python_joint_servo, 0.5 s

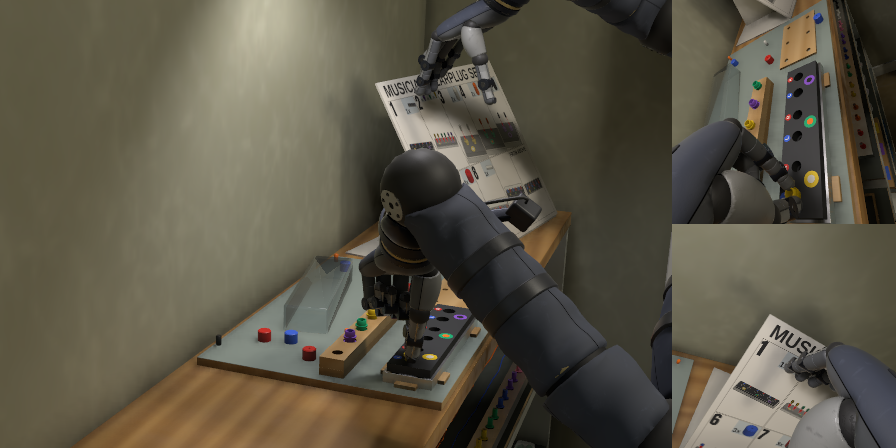R joints 106 9 -75 86 -112 99 -107, 550 46 259, 0 0 -100, 100 0 0, 96, tips 15 -12 123, 21 106 124, 4 106 125, -13 107 122, -28 104 102. L joints -22 48 52 124 91 -98 -35, 319 421 48, 0 0 -100, -72 69 0, 0, tips 15 -37 125, 16 -58 125, 7 -44 65, -10 -42 57, -22 -41 52. Torso joints 580. Camera -274 1198 446, 65 -71 -27, -74 -68 3
right.servo_j([1.849, 0.156, -1.316, 1.507, -1.950, 1.730, -1.868])
right.gripper.move(0.096)
right.move_thumb(0.015, -0.012, 0.123)
right.move_index(0.021, 0.106, 0.124)
right.move_middle(0.004, 0.106, 0.125)
right.move_ring(-0.013, 0.107, 0.122)
right.move_little(-0.028, 0.104, 0.102)
left.servo_j([-0.392, 0.838, 0.910, 2.170, 1.580, -1.709, -0.604])
left.gripper.move(0.000)
left.move_thumb(0.015, -0.037, 0.125)
left.move_index(0.016, -0.058, 0.125)
left.move_middle(0.007, -0.044, 0.065)
left.move_ring(-0.010, -0.042, 0.057)
left.move_little(-0.022, -0.041, 0.052)
torso.move(0.580)

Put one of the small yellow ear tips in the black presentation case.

right.servo_j([1.849, 0.155, -1.316, 1.506, -1.950, 1.730, -1.869])
left.servo_j([-0.394, 0.833, 0.906, 2.169, 1.575, -1.706, -0.609])
left.move_thumb(0.015, -0.045, 0.122)
left.move_index(0.017, -0.051, 0.123)
left.move_middle(0.007, -0.044, 0.066)
left.move_ring(-0.011, -0.043, 0.057)
left.move_little(-0.021, -0.040, 0.053)
